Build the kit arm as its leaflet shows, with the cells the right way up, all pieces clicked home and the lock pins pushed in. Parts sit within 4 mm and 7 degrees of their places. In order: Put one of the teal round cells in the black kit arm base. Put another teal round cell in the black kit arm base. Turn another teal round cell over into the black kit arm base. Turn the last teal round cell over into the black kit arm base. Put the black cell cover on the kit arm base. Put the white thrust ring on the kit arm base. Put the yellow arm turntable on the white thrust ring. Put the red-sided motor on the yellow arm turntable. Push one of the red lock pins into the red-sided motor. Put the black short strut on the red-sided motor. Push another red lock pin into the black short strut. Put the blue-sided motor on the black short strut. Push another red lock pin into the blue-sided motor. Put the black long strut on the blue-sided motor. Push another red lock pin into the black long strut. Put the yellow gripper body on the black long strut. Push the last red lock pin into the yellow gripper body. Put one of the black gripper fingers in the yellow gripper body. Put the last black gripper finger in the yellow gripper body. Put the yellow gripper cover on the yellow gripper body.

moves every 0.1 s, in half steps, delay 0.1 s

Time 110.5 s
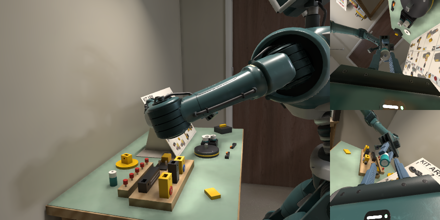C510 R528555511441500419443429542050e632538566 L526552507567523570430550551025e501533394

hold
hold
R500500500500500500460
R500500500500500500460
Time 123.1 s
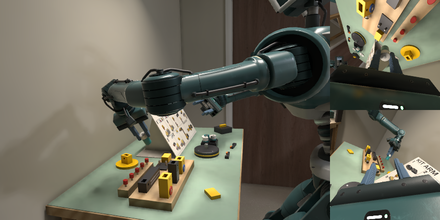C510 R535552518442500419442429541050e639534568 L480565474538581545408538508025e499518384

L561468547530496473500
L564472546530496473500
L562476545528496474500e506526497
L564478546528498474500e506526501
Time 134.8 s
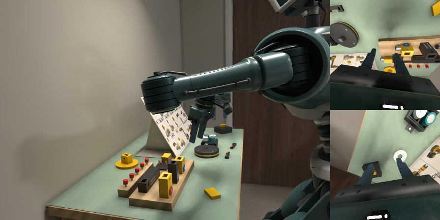C510 R570578576500600500410500456063e639496572 L525572472479596516441501419050e497519399

R538516593
R533520582501502498500e506512501
R522530553e497510501
R509536525e490512501
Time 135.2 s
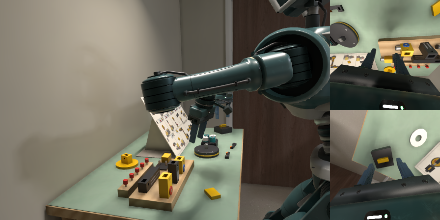C510 R578582595500600500410500457063e644500573 L525572472479596516441501419050e497519399

R502524508e493506501
hold
hold
hold
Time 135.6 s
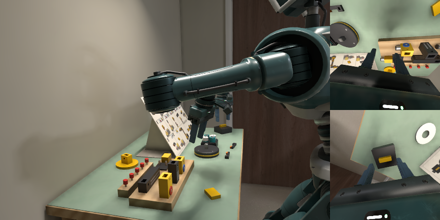C510 R579586597500600500410500457063e643501573 L525572472479596516441501419050e497519399

R500514500
R500526500
R500532500
R500532500
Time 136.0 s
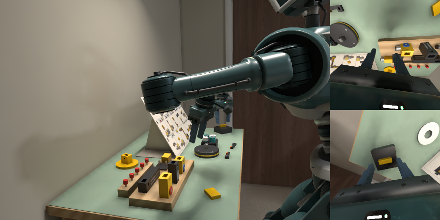C510 R579590597501600500410500457063e642502573 L525572472479596516441501419050e497519399

R500526500
R500518500
R500508500
hold
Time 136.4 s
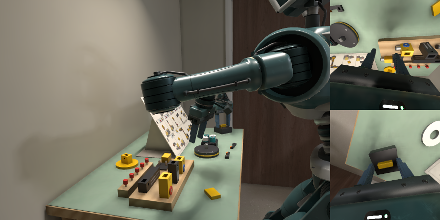C510 R579595597501600500410501457063e640505573 L525572472479596516441501419050e497519399

hold
R498500499499500502460
R500500500499500502460
R500500500500500500460
R500500500500500500460
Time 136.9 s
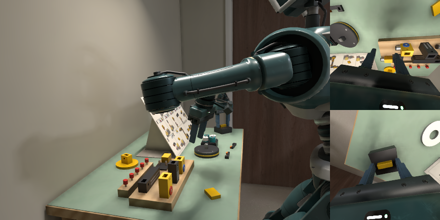C510 R579595597500600500410500457052e641505573 L525572472479596516441501419050e497519399

R500500500500498500460
R500500500500500500490
R500500500500500500490
R500500500500500500490
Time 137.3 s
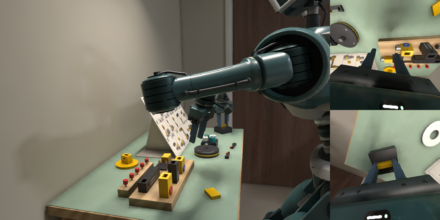C510 R579595597500600500410500456039e641505573 L525572472479596516441501419050e497519399

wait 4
R500484500
R498466495500498500500
R486452472500488500500
R472450446500478500500
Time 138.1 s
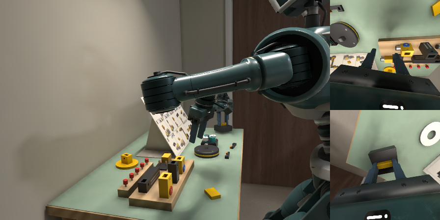C510 R579591596500600500410500456039e642504573 L525572472479596516441501419050e497519399

R461454425501470498500e488472498
R456458413501464498500e474470497
R453464406500464500500
R452468404498462499500
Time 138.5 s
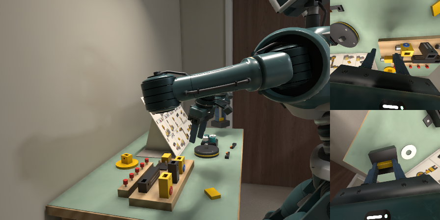C510 R571581581500600501421501438039e640498573 L525572472479596516441501419050e497519399

R452474404498462499500
R450478403500462500500
R451484401500462500500e440482488
R449490400500462500500e433482485
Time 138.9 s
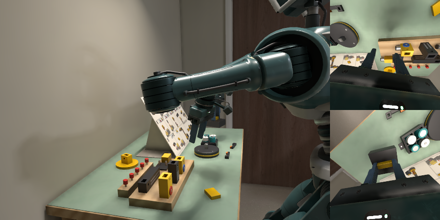C510 R561575560500600500442501419039e630495571 L525572472479596516441501419050e497519399

R452496408500466500500e433490482
R459504416497470501500e433502480
R473520445497480501500e453512486
R486530475499490502500e472514492
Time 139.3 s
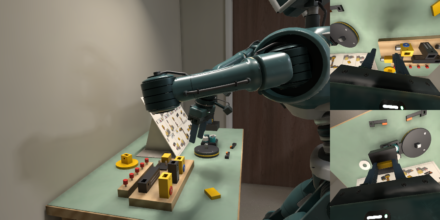C510 R551574540500600500465501406039e615493567 L525572472479596516441501419050e497519399

R497524494500496500500
hold
hold
hold
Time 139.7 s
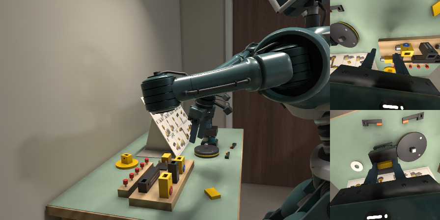C510 R549579537500600500470500405039e611495566 L525572472479596516441501419050e497519399

R500500500
hold
R498506499498502499500
R498514499
R500526500
R500534500
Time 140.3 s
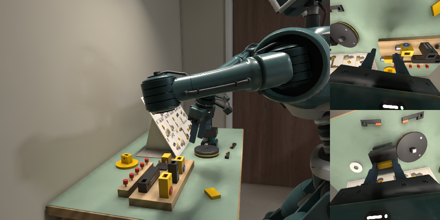C510 R549581537501600499469500405039e611496566 L525572472479596516441501419050e497519399

R500532500
R500524500
R500514500
R500508500
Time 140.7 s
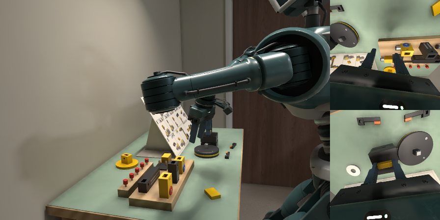C510 R549587537501600499469500405039e609499566 L525572472479596516441501419050e497519399

hold
hold
R501506503498500499500
R500506504
hold
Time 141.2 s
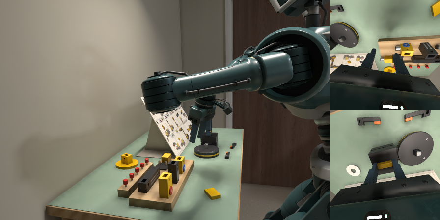C510 R549587537501600500469500405039e609499566 L525572472479596516441501419050e497519399

R498506504
R497506501
R496506500
R496506498
R499506497
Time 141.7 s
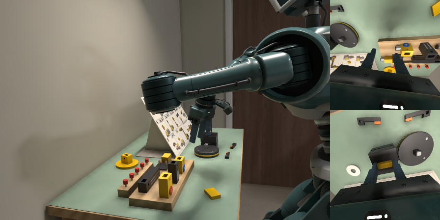C510 R549587537502600500469500405039e609499566 L525572472479596516441501419050e497519399

R502506496
R504504497
R504504500
R504504502
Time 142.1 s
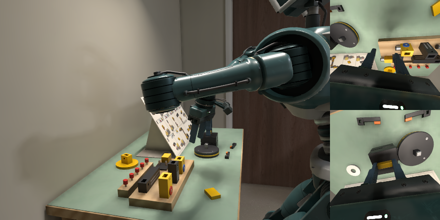C510 R549587536501600500469500405039e609499566 L525572472479596516441501419050e497519399

R503506504
R500506504
hold
R498506499
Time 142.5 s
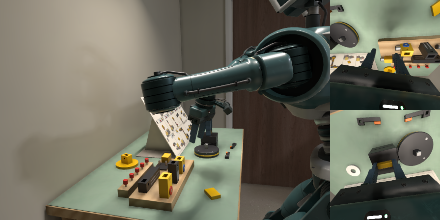C510 R549587537501600500469500405039e609499566 L525572472479596516441501419050e497519399

hold
hold
hold
R500508500
R500512500
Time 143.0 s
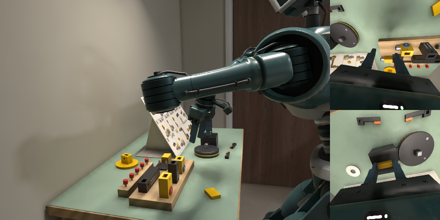C510 R549588537501600499469500405039e609500566 L525572472479596516441501419050e497519399

R500516500
R500518500
R500518500
hold
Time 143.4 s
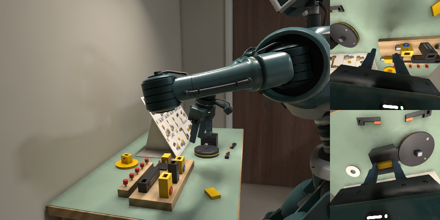C510 R549588537501600499469500405039e609500566 L525572472479596516441501419050e497519399

R498512499
R498506499
R498502499
R498498499
R498496499
hold
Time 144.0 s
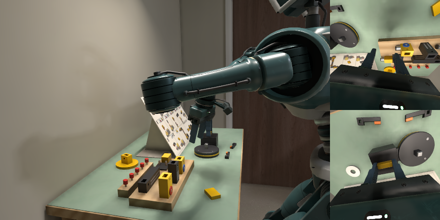C510 R549588537501600499469500405039e609500566 L525572472479596516441501419050e497519399

hold
R498496499500500500518
hold
hold
hold
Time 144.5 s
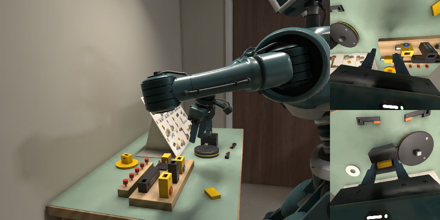C510 R549587537501600499469500405052e609500566 L525572472479596516441501419050e497519399

hold
hold
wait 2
R500490500 L481500506500500500503
R501478503 L458500514
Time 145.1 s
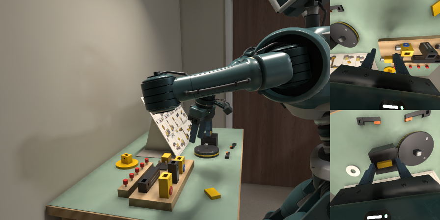C510 R549587537501600499469500405057e609500566 L525572472479596516441501419050e497519399

R501464510500504500500 L431498522
R502460522500510500523 L410498529
R504472548500518500500 L401500533
R507490572500526500500e529490509 L401502533
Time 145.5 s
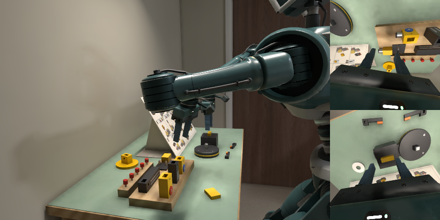C510 R549580540501600499464500407063e612496567 L509571477479597516441501419053e497518397

R509504584500532500500e531498510 L401508533
R507514583500534500500 L402512534e499496520
R509526584502534501500 L402518534e499498531
R507532579502532501500 L403522532
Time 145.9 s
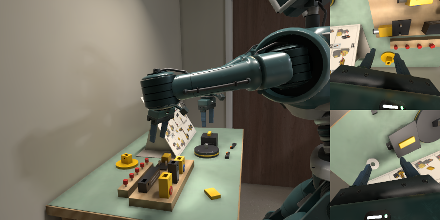C510 R551581558501600499443500418080e618497569 L487573485479597516441501419053e496517400

R507540572502530501500 L403526532
R506544560500526500500 L403530532
R505542537500516500500 L411534530
R500536516502506501500 L424536527499498502500
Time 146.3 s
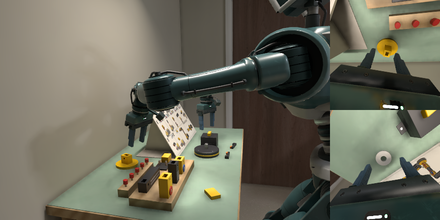C510 R552590573500600499427500432080e620502570 L466579491480597516441501419053e497519409

R500522504502502501500 L451540519
R500508500 L479540509
L494526503
hold
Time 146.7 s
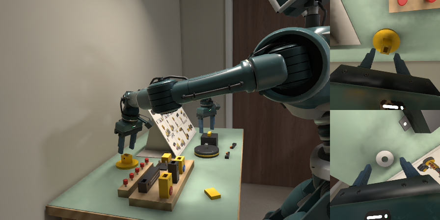C510 R552594574500600500426500433080e619505570 L457587495479597515442500419053e499523418

hold
hold
R500512500
R500526500501500498500
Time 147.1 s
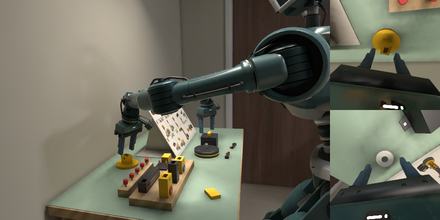C510 R552594574500600500426500433080e619505570 L456587495479597515442500419053e499524418

R500534500
R500532500
R500526500
R500518500
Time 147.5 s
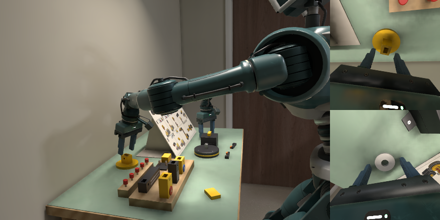C510 R552601574501600500426501433080e617508569 L457587495479597515442500419053e499524418

R500508500
hold
R500500500500500500460
R500500500500500500460
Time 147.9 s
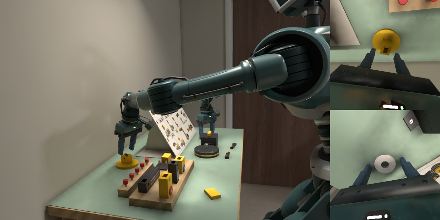C510 R552603574501600500426501433080e616509569 L457587495479597515442500419053e499524418

R500500500500500500460
R500500500500500500460
R500500500500500500460
R500500500500500500460
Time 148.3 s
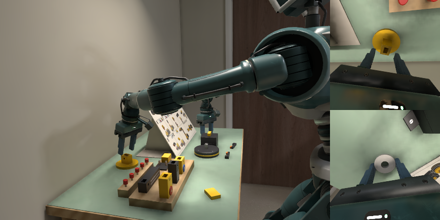C510 R552603574501600500426501433054e616509569 L457587495479597515442500419053e499524418

R500500500500500500490
R500500500500500500490
R500500500500500500490
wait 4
R500484500
R499466497
R498442487500508500500
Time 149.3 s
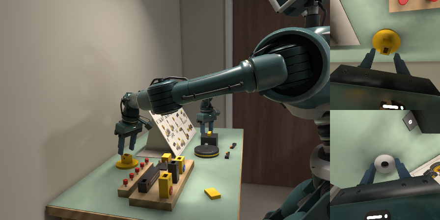C510 R552600574501600500426501433054e617509569 L457587495479597515442500419053e499524418

R496426473500516500500
R492422455500524500500e505450498
R488426441500530500500
R487438432500532500500
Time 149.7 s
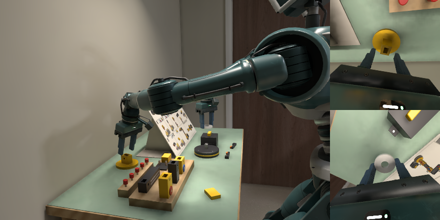C510 R551585566500600501417501444054e619500570 L457587495479597515442500419053e499524418

R486450424498532499500
R484466416498530499500
R481480408500530500500
R482490399500532500500
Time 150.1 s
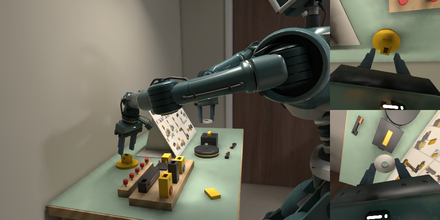C510 R548575549501600501406501465054e616493568 L457587495479597515442500419053e499524418

R481498397499532502500e448484474
R480508398499532502500e440486468
R482520402498532499500
R484536412498530499500
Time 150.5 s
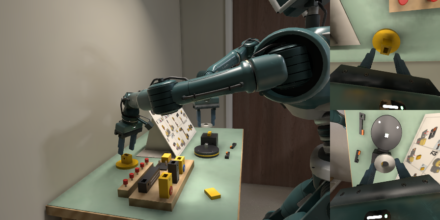C510 R544576527500600501401501488054e605490562 L457587495479596515442500419053e499524418

R486548429499526502500
R491550454499518502500
R495542479
R498524495
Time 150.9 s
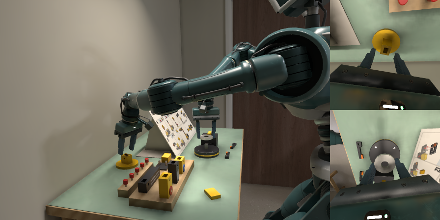C510 R541585514501600500400501504054e593494555 L457587495479597515442500419053e499524418

hold
hold
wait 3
R501500503
hold
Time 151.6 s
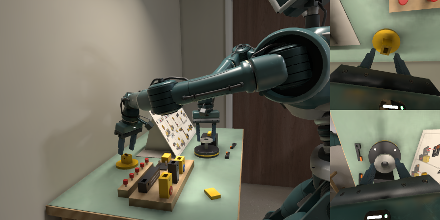C510 R541587513500600500400500504054e592496555 L457587495479597515442500419053e499524418

hold
hold
R500506500
R502512501
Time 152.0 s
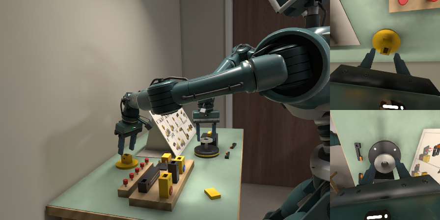C510 R541587514500600500400500504054e592496555 L457587495479597515442500419053e499524418

R502514501
R500514500500502500500
R500514500
R500514500
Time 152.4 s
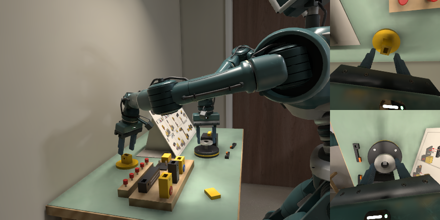C510 R542591514500600500400500505054e592498555 L457587495479597515442500419053e499524418

R500510500
R500506500
hold
hold
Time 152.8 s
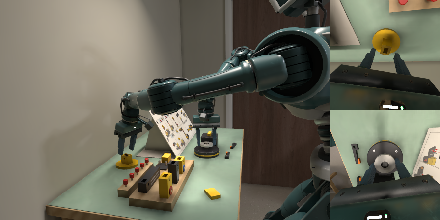C510 R542593514500600500400500505054e591499555 L457587495479597515442500419053e499524418

hold
R500510500
R498518499
R500518500
R500514500
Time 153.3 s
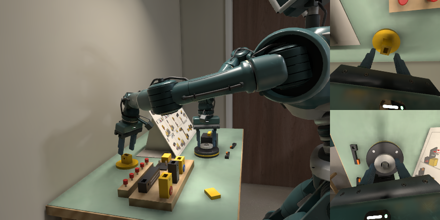C510 R541595514500600500400500505054e591501555 L457587495479597515442500419053e499524418

hold
hold
hold
R500500500
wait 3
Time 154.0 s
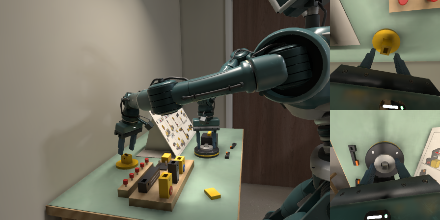C510 R541596514500600500400500505054e591501555 L457587495479597515442500419053e499524418

R500500500500500500520
hold
hold
hold
hold
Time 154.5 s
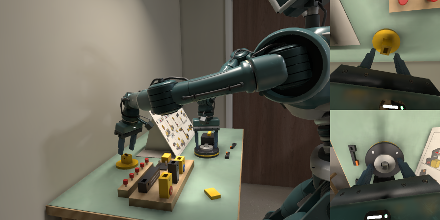C510 R541596514500600500400500505072e591501555 L457587495479597515442500419053e499524418

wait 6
R498502499
hold
R500500500
hold
hold
R500492500 L500510500500502500500
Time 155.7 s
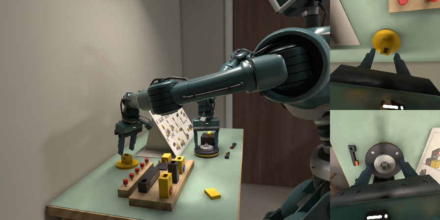C510 R541596514500600500400500505074e590502554 L457587495479597515442500419053e499524418

R500482500 L500522500
R502466501 L500530500
R504450502 L500532500
R520444509500504500500 L500528500
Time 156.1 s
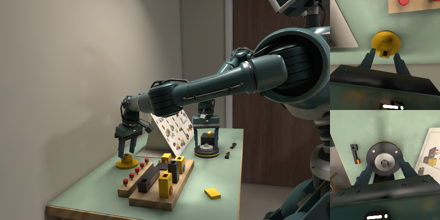C510 R542592514500600500400500505074e591499555 L456591495479597516441500419053e500526419

R545450517501510498500 L500520500500500500460
R566456529500514500500 L500510500502500501460
R577462535500516500500 L500502500502500501460
R584468538500516500500e586470535 L498500499500500500460
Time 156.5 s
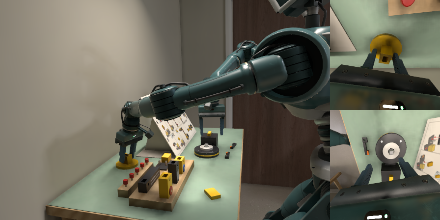C510 R550581517500600500401500511074e601492560 L456596495479596516441501419040e500528419

R587476537500516500500e590476530
R587480537499516497500e596486529 L500500500
R585484537499516497500e602502525
R572490532501514498500e592524522
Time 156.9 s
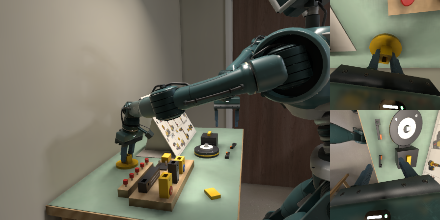C510 R569575526500600500403500523074e621487568 L456596495479596516441501419028e500528419

R549494522501510498500
R526498512500506500500
hold
R502500501
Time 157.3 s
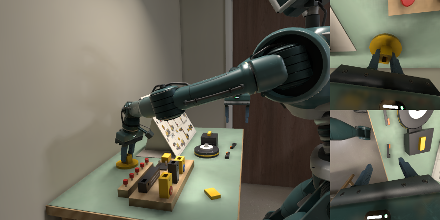C510 R580573531500600500405500531074e637490571 L456596495479596516441501419028e500528419

hold
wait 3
L499500497
hold
hold
